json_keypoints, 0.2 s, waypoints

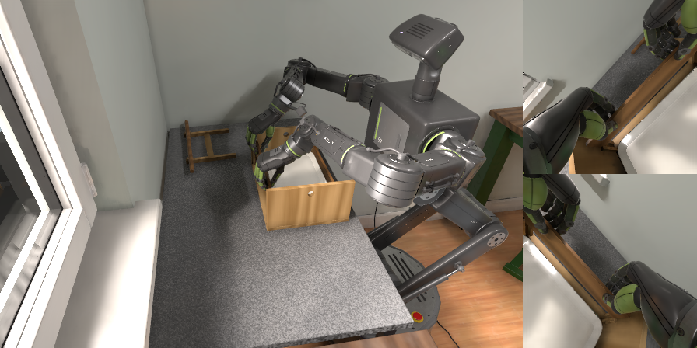R 463 -165 115, 8 -1 -100, 98 20 7, 1, tips 16 42 123, 21 61 123, 3 55 126, -13 56 122, -28 59 109. L 480 16 113, 8 -1 -100, -94 32 -7, 2, tips 15 -39 124, 24 -58 125, 4 -54 124, -12 -50 122, -27 -53 109. Base. Camera 691 840 763, -18 -79 -59, -97 23 -1
{"right": {"points": [454.2, -164.5, 234.3, 453.0, -167.3, 113.9, 473.9, -163.0, 115.4], "thumb": [16.3, 42.1, 123.0], "index": [20.6, 61.4, 123.2], "middle": [2.7, 55.4, 126.2], "ring": [-12.5, 55.9, 121.5], "little": [-27.6, 58.7, 109.0]}, "left": {"points": [470.8, 17.0, 232.7, 469.4, 20.0, 112.2, 490.3, 12.8, 113.8], "thumb": [14.9, -38.7, 124.3], "index": [24.0, -58.2, 125.4], "middle": [3.9, -53.6, 124.4], "ring": [-11.7, -50.3, 121.7], "little": [-27.0, -53.2, 109.1]}, "base": [0.0, 0.0, 0.000]}

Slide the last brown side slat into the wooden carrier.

{"right": {"points": [454.2, -164.8, 214.9, 453.4, -167.5, 94.5, 473.0, -163.6, 95.9], "thumb": [12.3, 66.1, 111.0], "index": [20.5, 53.7, 120.4], "middle": [5.3, 34.4, 113.2], "ring": [-12.5, 56.1, 121.6], "little": [-27.6, 58.6, 109.0]}, "left": {"points": [470.7, 17.3, 213.3, 470.2, 20.3, 92.9, 489.0, 13.7, 94.3], "thumb": [10.9, -69.8, 109.2], "index": [20.2, -37.2, 115.5], "middle": [4.8, -42.1, 117.8], "ring": [-11.2, -47.0, 120.3], "little": [-27.1, -53.1, 109.1]}}
